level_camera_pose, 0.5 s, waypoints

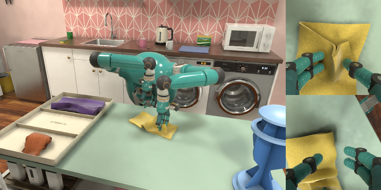R 40 529 1061, 2 100 2, 75 -2 66, 36, tips 0 -27 146, 12 26 146, -12 26 146. L 104 577 911, 1 100 3, -46 3 -89, 31, tips 0 24 145, 12 -24 147, -12 -24 147. Base. Camera 1408, 0 41 91, 100 -1 0
R510632515502600502575498566036t500500500i500500500m500500500 L526644478501600503454503411031t500500500i500500500m500500500 B500500500

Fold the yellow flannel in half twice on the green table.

R510632515502600502575498566037m500501500 L526644478501600503454503411019t500496500i500505500m500504500
